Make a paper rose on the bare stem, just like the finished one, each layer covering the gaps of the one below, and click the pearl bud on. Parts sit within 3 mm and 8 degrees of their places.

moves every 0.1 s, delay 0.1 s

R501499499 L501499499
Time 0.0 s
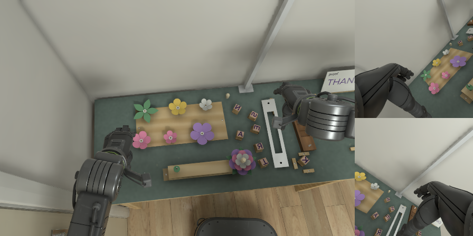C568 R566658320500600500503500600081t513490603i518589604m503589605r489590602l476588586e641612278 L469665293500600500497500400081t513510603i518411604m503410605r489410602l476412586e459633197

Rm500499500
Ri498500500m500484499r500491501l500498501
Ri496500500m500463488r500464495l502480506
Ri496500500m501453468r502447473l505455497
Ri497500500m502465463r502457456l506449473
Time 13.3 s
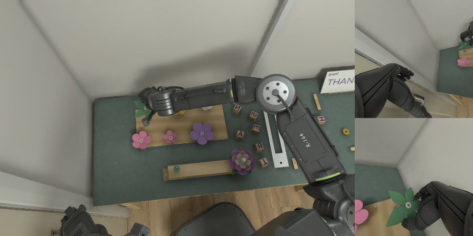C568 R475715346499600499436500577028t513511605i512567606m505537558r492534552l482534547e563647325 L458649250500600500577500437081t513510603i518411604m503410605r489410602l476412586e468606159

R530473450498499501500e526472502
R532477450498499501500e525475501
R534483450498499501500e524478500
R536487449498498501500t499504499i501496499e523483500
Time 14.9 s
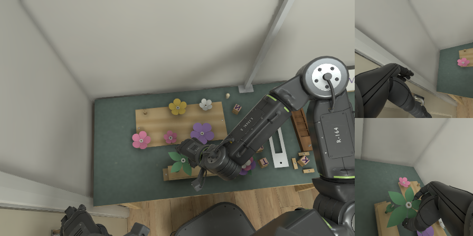C568 R506705298494600493432501573027t512512604i513566605m505537558r492534552l482534547e581633326 L458649250500600500577500437081t513510603i518411604m503410605r489410602l476412586e468606159

hold
R495504496
R489509492
R486518490500501499500
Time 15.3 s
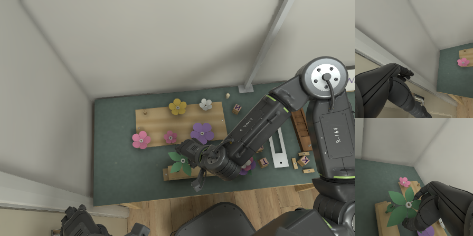C568 R505706297494600493432501573027t512512604i513566605m505537558r492534552l482534547e581633326 L458649250500600500577500437081t513510603i518411604m503410605r489410602l476412586e468606159

R487523490e472514497
R491523493e478514498
R496518496500501500500e486511499
R500512498e494508501
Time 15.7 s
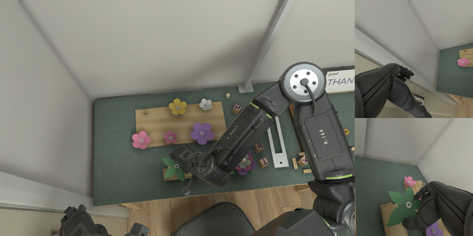C568 R501713294495600493433502574027t512512604i513566605m505537558r492534552l482534547e572638326 L457649250500600500577500437081t513510603i518411604m503410605r489410602l476412586e468606159

R503509499e498505501
R503507500
R502507500
R501509500
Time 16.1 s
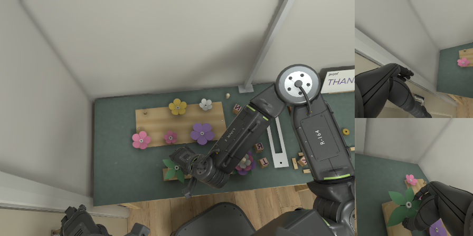C568 R501717294495600493433502574027t512512604i513566605m505537558r492534552l482534547e570640326 L458649250500600500577500437081t513510603i518411604m503410605r489410602l476412586e468606159

R501513500
R502514500
R502512500
R501507500500500501500t502503500
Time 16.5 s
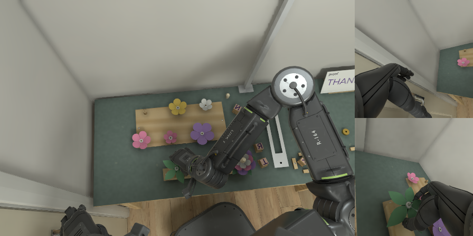C568 R501721294495600493433502574027t512512604i513566605m505537558r492534552l482534547e569643326 L458649250500600500577500437081t513510603i518411604m503410605r489410602l476412586e468606159

R501503499
hold
hold
hold
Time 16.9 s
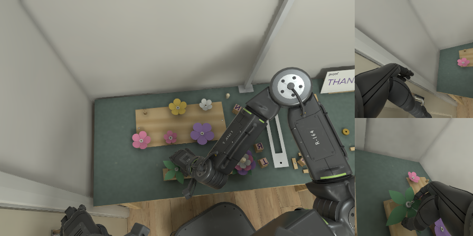C568 R501722294494600493433501574027t514512604i513566605m505537558r492534552l482534547e569645327 L458649250500600500577500437081t513510603i518411604m503410605r489410602l476412586e468606159

Rt500503500i500498500
Rt500501500i500499500
Rt500499500i500501500
Rt500499500i500501500
Rt500498500i500502500
Rt500497500i500502500
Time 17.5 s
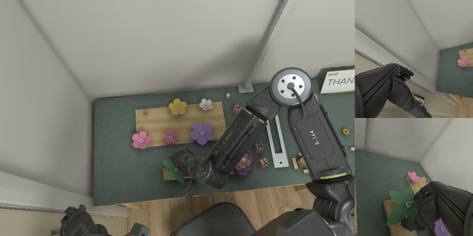C568 R501722294494600493433501574029t514511604i513568605m505537558r492534552l482534547e569645327 L458649250500600500577500437081t513510603i518411604m503410605r489410602l476412586e468606159

Rt500495500i500505500m500500501r500500501l500500501
Rm500500502r500500502
Rt499497500m500500503l500500501
Rt499499500r500500502l500500501
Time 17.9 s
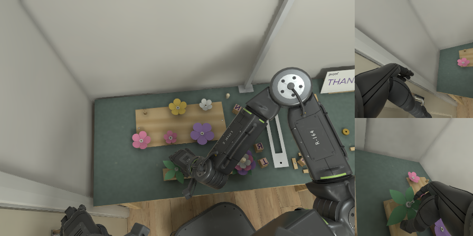C568 R501722294494600493433501574036t514506604i513573605m505537560r492534553l482534547e569645327 L458649250500600500577500437081t513510603i518411604m503410605r489410602l476412586e468606159

Rm500500502l500500501
hold
Rr500499501
Rl501500501
hold
Rl501499501
R501498500
R501492499
R500485499
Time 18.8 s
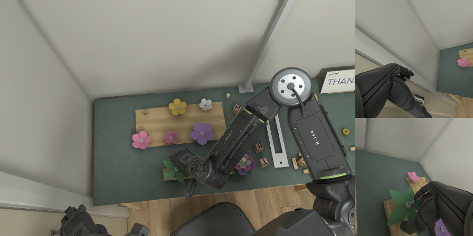C568 R501722294494600493433501574037t513505604i513573605m505537562r492533555l482533550e569645327 L458649250500600500577500437081t513510603i518411604m503410605r489410602l476412586e468606159

R501478499
R502474500500501500500t500498500i500502500e507480497
R507477507500503499500t500492500i500508500
R513484517500506499500t500488500i500512500
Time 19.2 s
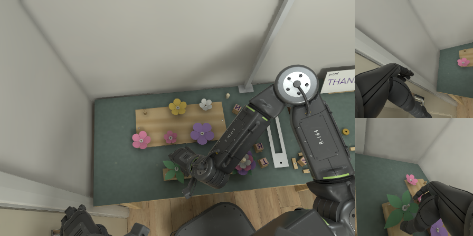C568 R501716294494600493433501575037t513505604i513573605m505537562r492533555l482533550e571641326 L458649250500600500577500437081t513510603i518411604m503410605r489410602l476412586e468606159

R521494529501509498500
R528501539502512498500e532497507
R532507547502514497500
R534510550502516497500
